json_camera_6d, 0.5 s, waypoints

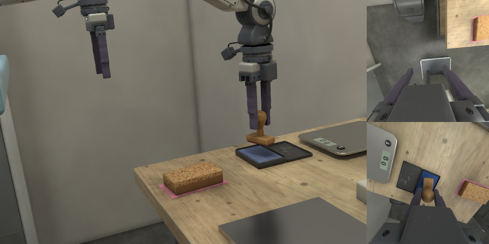R 172 0 939, 9 96 27, -78 24 -58, 30. L -199 -126 1031, 9 96 27, 36 22 -91, 80. Camera 365, -9 -96 -27
{"right": {"position": [0.172, 0.000, 0.939], "rotation": [0.622, 0.156, -0.767, -0.778, 0.236, -0.583], "gripper": 0.030}, "left": {"position": [-0.199, -0.126, 1.031], "rotation": [0.929, -0.179, 0.325, 0.360, 0.224, -0.906], "gripper": 0.080}}

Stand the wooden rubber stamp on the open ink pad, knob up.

{"right": {"position": [0.173, 0.019, 0.957], "rotation": [0.360, 0.226, -0.905, -0.929, 0.179, -0.324], "gripper": 0.001}, "left": {"position": [-0.199, -0.126, 1.031], "rotation": [0.929, -0.179, 0.325, 0.360, 0.224, -0.906], "gripper": 0.080}}
